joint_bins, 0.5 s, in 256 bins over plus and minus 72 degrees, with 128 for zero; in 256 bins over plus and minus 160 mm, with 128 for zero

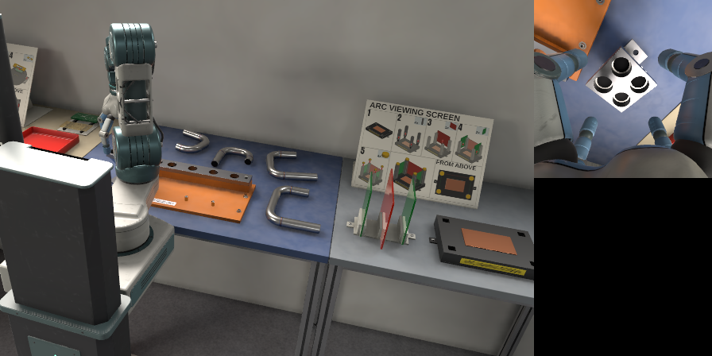R joints -12 -25 -9 129 0 59 -41, 429 195 994, 0 0 -100, 20 98 0, 121, tips 0 -70 157, 70 0 157, 0 70 157, -70 0 157. Torso joints 593. Base. Camera -794 -527 1695, 85 18 -50, 25 -96 9

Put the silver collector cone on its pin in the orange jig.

129 128 132 133 128 119 127 192 128 128 128 128 128 128 128 128 128 128 128 128 128 128 128 128
